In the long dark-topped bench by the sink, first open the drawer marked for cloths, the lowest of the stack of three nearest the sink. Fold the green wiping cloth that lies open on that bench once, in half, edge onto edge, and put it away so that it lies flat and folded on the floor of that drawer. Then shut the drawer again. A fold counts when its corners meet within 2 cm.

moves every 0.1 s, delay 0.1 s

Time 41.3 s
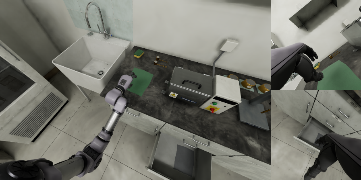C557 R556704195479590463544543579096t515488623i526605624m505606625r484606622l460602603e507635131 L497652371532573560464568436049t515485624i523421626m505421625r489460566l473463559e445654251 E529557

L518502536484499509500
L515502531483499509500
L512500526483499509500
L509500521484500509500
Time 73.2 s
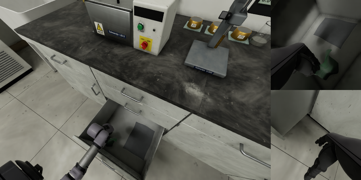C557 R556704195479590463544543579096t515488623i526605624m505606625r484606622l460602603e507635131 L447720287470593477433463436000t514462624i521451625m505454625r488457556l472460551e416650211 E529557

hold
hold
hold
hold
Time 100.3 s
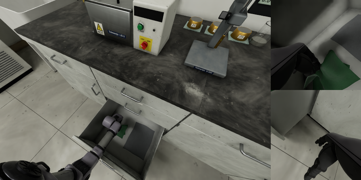C557 R556704195479590463544543579096t515488623i526605624m505606625r484606622l460602603e507635131 L464742317486598484448479417000t514461624i521451625m505454625r488457556l472460551e434656235 E529557

L504506504494503504500
L504506505494503504500
L504506505494503503500
L503507504494503504500
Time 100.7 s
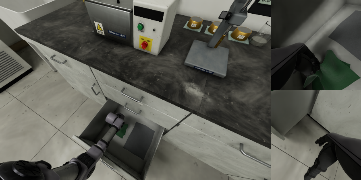C557 R556704195479590463544543579096t515488623i526605624m505606625r484606622l460602603e507635131 L465744319481596477446471421000t514461624i521451625m505454625r488457556l472460551e438656242 E529557

L503507503495503504500
L503507503495504504500
L503507503495503504500
L503507504495503504500
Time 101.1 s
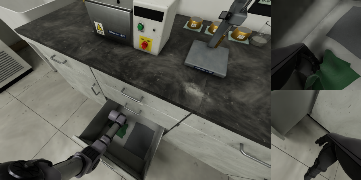C557 R556704195479590463544543579096t515488623i526605624m505606625r484606622l460602603e507635131 L466748320474592470444460427000t514461623i521451625m505454625r488457556l472460551e443655250 E529557

L503507504495503504500
L503506503495503503500
L502503501497502502500
hold
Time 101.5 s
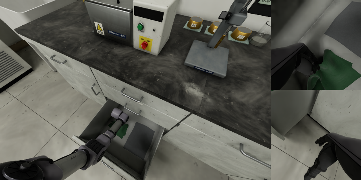C557 R556704195479590463544543579096t515488623i526605624m505606625r484606622l460602603e507635131 L468750321468588465444453432000t514461623i521451625m505453625r488457556l472460551e448652258 E529557

hold
hold
hold
L500500501
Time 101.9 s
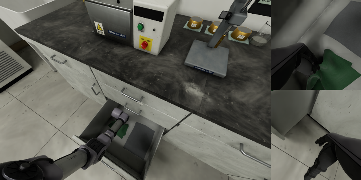C557 R556704195479590463544543579096t515488623i526605624m505606625r484606622l460602603e507635131 L467750321468588465444452432000t514461623i521451625m505453625r488457556l472460551e449652259 E529557

L499501499
L494502491498500501500
L489504483497500502500
L486504478496499503500
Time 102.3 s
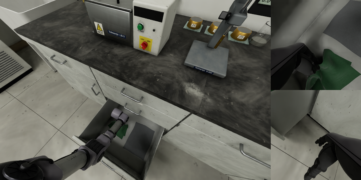C557 R556704195479590463544543579096t515488623i526605624m505606625r484606622l460602603e507635131 L466751319467587463444451433000t514461623i521451625m505453625r488457556l472460551e448652257 E529557

L485503477496499504500
L486501478495499504500
L487500479494499505500
L487500479493498505500
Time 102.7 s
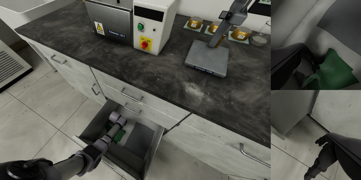C557 R556704195479590463544543579096t515488623i526605624m505606625r484606622l460602603e508635131 L460752309463583458448444436000t514461623i521451625m505453625r488457556l472460551e445654251 E529557

L487499478493498505500
L487499478494499506500
L487499479494499506500
L488500479493498505500
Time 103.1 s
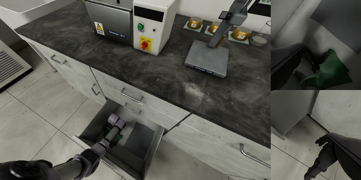C557 R556704195479590463544543579096t515488623i526605624m505606625r484606622l460602603e508635131 L454751300458575450455434440000t514461623i521451625m505453625r488457556l472460551e443655247 E529557

L490499483494498504500
L494499491
L498500497
hold
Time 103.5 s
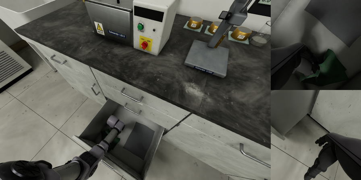C557 R556704195479590463544543579096t515488623i526605624m505606625r484606622l460602603e508635131 L450750294456570444459429443000t514461623i521451625m505453625r488457556l472460551e441656244 E529557

hold
hold
hold
L505501506499498501500
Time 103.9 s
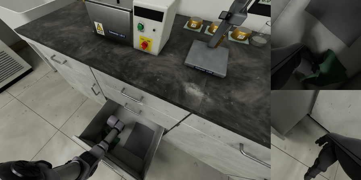C557 R556704195479590463544543579096t515488623i526605624m505606625r484606622l460602603e507635131 L451751294455570444459429443000t514461623i521451625m505453625r488457556l472460551e441656244 E529557

L510502512499496501500
L514502517499495500500
L514503516499495500500
L513503515499495500500
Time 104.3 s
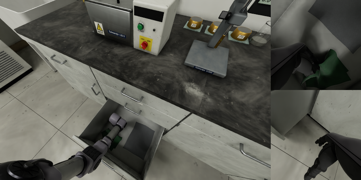C557 R556704195479590463544543579096t515488623i526605624m505606625r484606622l460602603e507635131 L455751299458569441462428442000t514461623i521451625m505453625r488457556l472460551e445655250 E529557

L512503514499495500500
L512503514499495500500
L511502514500495500500
L507501509
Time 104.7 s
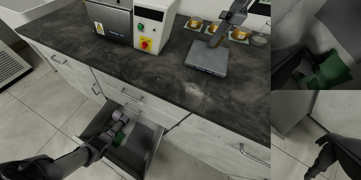C557 R556704195479590463544543579096t515488623i526605624m505606625r484606622l460602603e507635131 L460753304463568437467426441000t514460623i521450625m505453625r488457556l472460551e451651261 E529557

hold
hold
hold
L500500500
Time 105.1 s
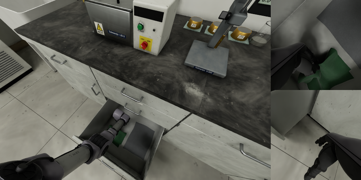C557 R556704195479590463544543579096t515488623i526605624m505606625r484606622l460602603e507635131 L461753306464568436468427440000t514461623i521450625m505453625r488457556l472460551e453650264 E529557

hold
hold
hold
hold
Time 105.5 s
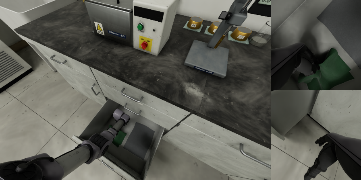C557 R556704195479590463544543579096t515488623i526605624m505606625r484606622l460602603e507635131 L461753306464568437468427440000t514461623i521450625m505453625r488457556l472460551e453650264 E529557

L502500505502500498500
L505499510505500496500
L507499513507500496500
L507499513508500496500
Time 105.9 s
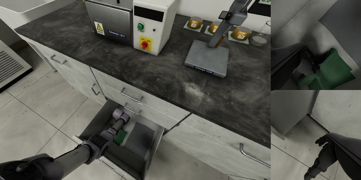C557 R556704195479590463544543579096t515488623i526605624m505606625r484606622l460602603e507635131 L463753309466572440465431437000t514461623i521451625m505453625r488457556l472460551e452650264 E529557

L507499512508500496500
L506500512507499496500
L506500512507499495500
L506499514508500495500
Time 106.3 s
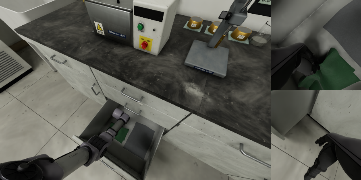C557 R556704195479590463544543579096t515488623i526605624m505606625r484606622l460602603e507635131 L466753314471580448462440430000t514461623i521451625m505453625r488457556l472460551e451651262 E529557

L506500513508500496500
L506501512507500496500
L506502511507500496500
L506502512507500496500
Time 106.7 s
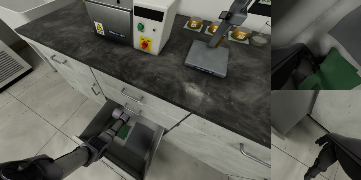C557 R556704195479590463544543579096t515488623i526605624m505606625r484606622l460602603e507635131 L469753320476587457458451424000t514461623i521451625m505453625r488457556l472460551e451651261 E529557

L506502512507500496500
L506502513507500496500
L506502512507500496500
L505501511506500497500
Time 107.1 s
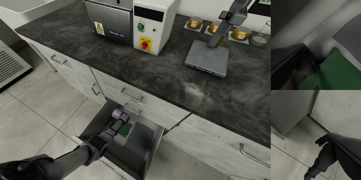C557 R556704195479590463544543579096t515488623i526605624m505606625r484606622l460602603e508635131 L471754325481592466456461419000t514461623i521451625m505453625r488457556l472460551e451651262 E529557

L503500507504500498500
hold
hold
hold
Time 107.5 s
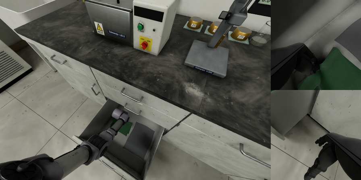C557 R556704195479590463544543579096t515488623i526605624m505606625r484606622l460602603e507635131 L473755328483594470455466418000t514461623i521451625m505453625r488457556l472460551e451650263 E529557

hold
L496487495503500499500
L491473490505500498500
L486464484507500498500
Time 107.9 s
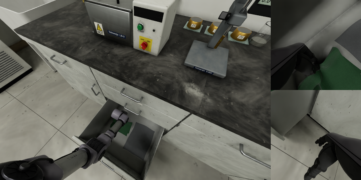C557 R556704195479590463544543579096t515488623i526605624m505606625r484606622l460602603e507635131 L472751327484595473454468417000t514461623i521451625m505454625r488457556l472460551e449652259 E529557

L485459483508500497500
L486458483509501496500
L487459484511503495500
L489464483512504494500
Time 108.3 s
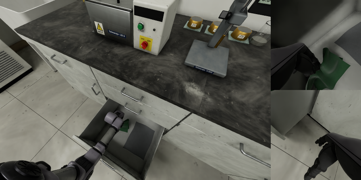C557 R556704195479590463544543579096t515488623i526605624m505606625r484606622l460602603e508635131 L466734321488598485452481414000t514461624i521451625m505454625r488457556l472460551e437656238 E529557

L490471483513505493500
L490475482513505492500
L490476483513505492500
L490477482511506493500
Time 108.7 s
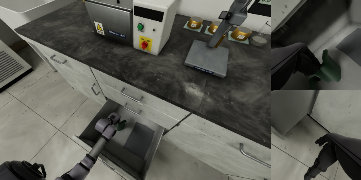C557 R556704195479590463544543579096t515488623i526605624m505606625r484606622l460602603e508635131 L462722314498600504446502416000t514462624i520452625m505454625r488457556l472460551e425654221 E529557

L489478480510507494500
L488488479504506498500
L489498480497505502500
L491504483493505505500
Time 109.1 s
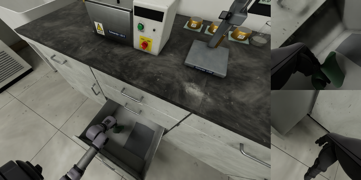C557 R556704195479590463544543579096t515488623i526605624m505606625r484606622l460602603e508635131 L458715306503599513439512422000t514462624i520452625m505454624r488457556l472460551e414649210 E529557

L492506485493505506500
L492506486493504506500
L492506485493504506500
L492506484493504506500
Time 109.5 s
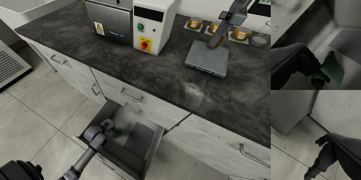C557 R556704195479590463544543579096t515488623i526605624m505606625r484606622l460602603e507635131 L454718299496600503434500425000t514462624i520452625m505454625r488457556l472460551e411648208 E529557

L493505486493504505500
L496503492
L498501498498501501500
hold
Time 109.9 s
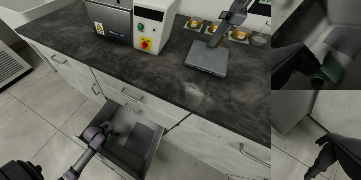C557 R556704195479590463544543579096t515488623i526605624m505606625r484606622l460602603e507635131 L451719295490599496431490429000t514462624i520452625m505454625r488457556l472460551e410647208 E529557

L500500500
hold
hold
hold
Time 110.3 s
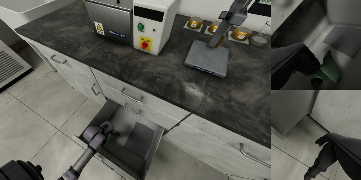C557 R556704195479590463544543579096t515488623i526605624m505606625r484606622l460602603e507635131 L451719294490599496431490429000t514462624i520452625m505454625r488457556l472460551e410647208 E529557

hold
hold
L500501500499505502500
L500502499498509503500
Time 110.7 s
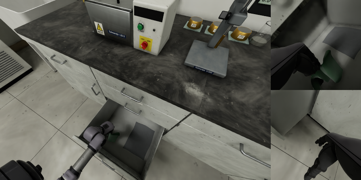C557 R556704195479590463544543579096t515488623i526605624m505606625r484606622l460602603e507635131 L451720294490599496430490429000t514462624i520452625m505454625r488457556l472460551e410647208 E529557

L500502499497511504500
L500502499497511504500
L500502499497512504500
L500502499497512504500
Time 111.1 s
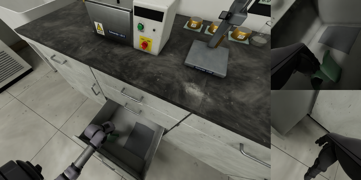C557 R556704195479590463544543579096t515488623i526605624m505606625r484606622l460602603e507635131 L451720294483598494421483441000t513461624i520452625m505453625r488457556l472460551e410649211 E529557

L500503499496512504500
L500505500496511504500
L502516503497507504500
L506526508498502503500
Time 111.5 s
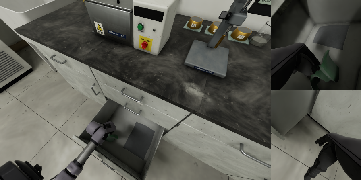C557 R556704195479590463544543579096t515488623i526605624m505606625r484606622l460602603e508635131 L451722294476597492414476456000t513461624i520452625m505453625r488457556l472460551e412650215 E529557

L511528516498499502500
L516523523499498501500
L517520528499497501500
L516519528499496501500
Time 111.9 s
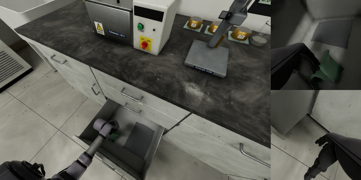C557 R556704195479590463544543579096t515488623i526605624m505606625r484606622l460602603e507635131 L455733301474596489415472456000t513461623i520452625m505453625r488457556l472460551e421654224 E529557

L516520527499495502500
L516521525499494502500
L516522524499493502500
L515523523499491502500
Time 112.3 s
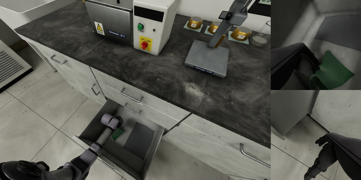C557 R556704195479590463544543579096t515488623i526605624m505606625r484606622l460602603e507635131 L462742312473595485420469450000t513461623i520452625m505453625r488457556l472460551e432656237 E529557

L514523523498490502500
L513524522498489502500
L512522520498490503500
L511518516499491503500
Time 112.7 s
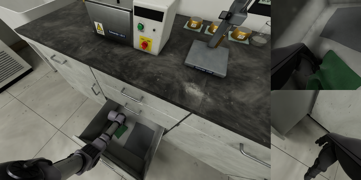C557 R556704195479590463544543579096t515488623i526605624m505606625r484606622l460602603e507635131 L467751320473594479427465441000t513461623i520452625m505453625r488457556l472460551e443654252 E529557

L507511509
L502505502500498500500
L498501498
hold
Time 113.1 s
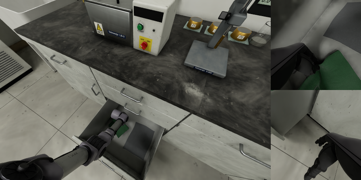C557 R556704195479590463544543579096t515488623i526605624m505606625r484606622l460602603e507635131 L470756324473593475433463435000t514461623i521452625m505453625r488457556l472460551e450651262 E529557

hold
hold
hold
hold
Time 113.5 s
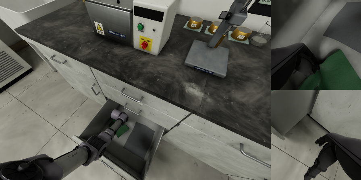C557 R556704195479590463544543579096t515488623i526605624m505606625r484606622l460602603e507635131 L470756324473593475433463435000t514461623i521452625m505453625r488457556l472460551e450651262 E529557

hold
L499500500500499500500
L499499501501496500500
L498498502502494500500
